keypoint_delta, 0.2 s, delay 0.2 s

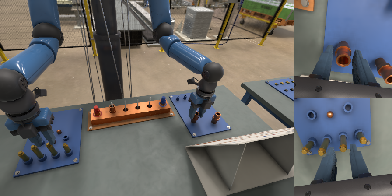R -311 435 273, 0 100 0, 96 0 26, 28. L 253 488 464, 0 100 0, 96 0 26, 38. Base. Camera 539, 3 65 76, 100 -5 0

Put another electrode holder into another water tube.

L500501500479499495521499506
